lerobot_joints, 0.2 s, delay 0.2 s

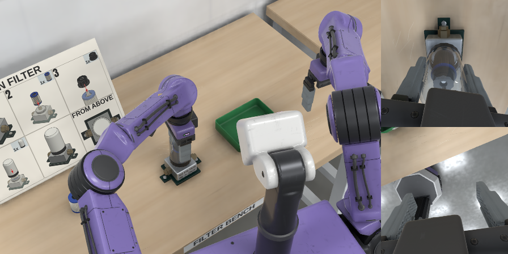R joints 169 -12 -28 106 41 -84 -8, 427 -367 256, 0 0 -100, 0 -100 0, 94. L joints 111 2 64 66 -32 -92 -7, 552 -29 94, 0 1 -100, -100 0 0, 56. Torso joints 656. Base. Camera -369 321 1300, 61 -25 -75, -40 -92 -2
{"right_j1.pos": 169.5, "right_j2.pos": -12.0, "right_j3.pos": -28.4, "right_j4.pos": 106.3, "right_j5.pos": 40.6, "right_j6.pos": -83.8, "right_j7.pos": -8.2, "right_grip.pos": 100, "left_j1.pos": 110.9, "left_j2.pos": 1.7, "left_j3.pos": 63.7, "left_j4.pos": 66.0, "left_j5.pos": -32.4, "left_j6.pos": -92.4, "left_j7.pos": -6.5, "left_grip.pos": 59, "t1.pos": 656.2, "forward.pos": 0.0, "left.pos": 0.0, "turn_left.pos": 0.0}

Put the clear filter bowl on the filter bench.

{"right_j1.pos": 169.5, "right_j2.pos": -12.0, "right_j3.pos": -28.4, "right_j4.pos": 106.4, "right_j5.pos": 40.6, "right_j6.pos": -83.8, "right_j7.pos": -8.2, "right_grip.pos": 100, "left_j1.pos": 111.6, "left_j2.pos": 1.7, "left_j3.pos": 63.9, "left_j4.pos": 65.8, "left_j5.pos": -31.6, "left_j6.pos": -93.2, "left_j7.pos": -6.3, "left_grip.pos": 48, "t1.pos": 656.2, "forward.pos": 0.0, "left.pos": 0.0, "turn_left.pos": 0.0}
